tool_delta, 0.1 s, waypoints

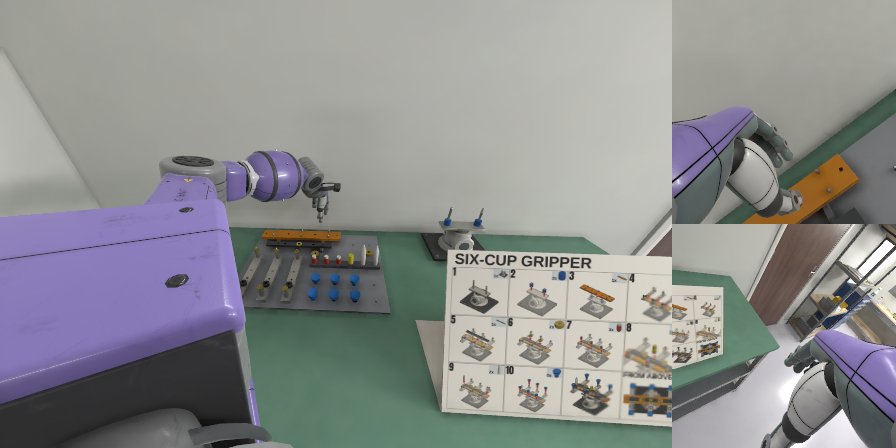R 401 41 -137, 0 100 0, 89 0 45, 96, tips 15 -12 123, 21 106 124, 4 106 125, -13 107 122. L -50 393 701, 0 100 4, -12 4 -99, 35, tips 15 -22 124, 24 -72 126, 7 -73 126, -10 -41 66. Base. Head 63 32. Camera 517, 0 52 85, 100 0 0

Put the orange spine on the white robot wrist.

R500499500500500500500 L448503537500500501500t500500500i500500500m500500500r500500498 B500500500 E499500
